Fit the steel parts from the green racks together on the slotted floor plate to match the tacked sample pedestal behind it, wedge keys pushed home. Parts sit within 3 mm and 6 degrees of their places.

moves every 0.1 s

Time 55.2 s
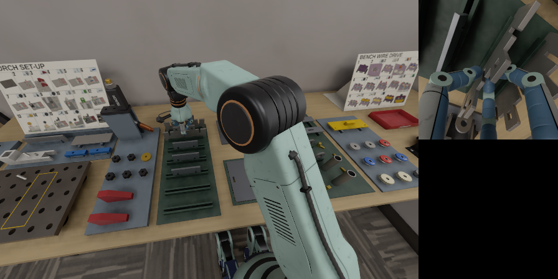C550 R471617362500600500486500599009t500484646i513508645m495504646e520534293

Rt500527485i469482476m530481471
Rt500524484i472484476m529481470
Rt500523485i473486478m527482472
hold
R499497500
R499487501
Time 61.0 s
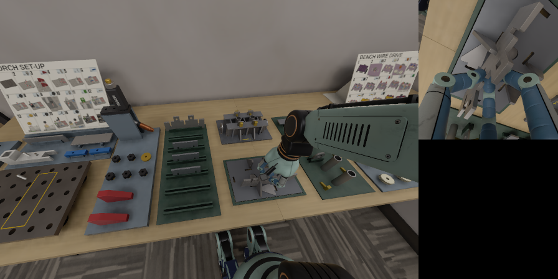C550 R555617305500600500484500599000t500488644i509504642m499502643e550504233

R500502500
R500502500
R500502500
R501503500
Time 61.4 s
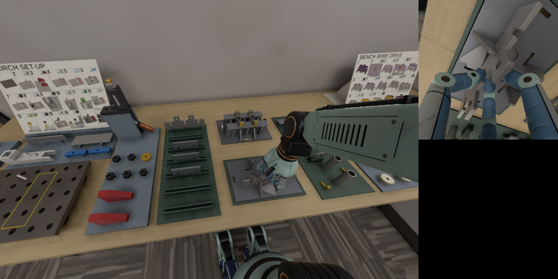C550 R555618305500600501485499599000t500488644i509504642m499502643e551504234

R501504499
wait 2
R501500500
R501496500
R501493500
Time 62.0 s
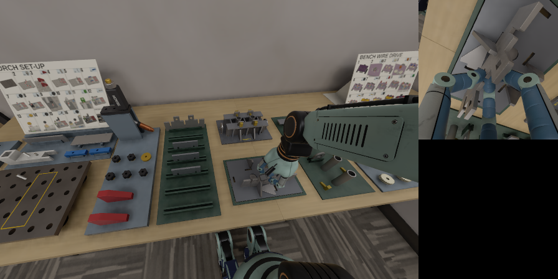C550 R555617305500600500484500599000t500488644i509504642m499502643e550504233

R500491500
R500493500
hold
hold
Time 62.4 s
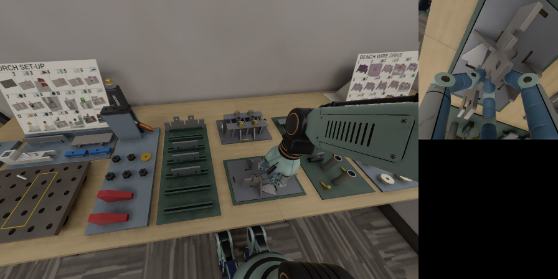C550 R555615305500600501484499599000t500488644i509504642m499502643e550504232

hold
R499499500
R499500501
R499500500
R500500499
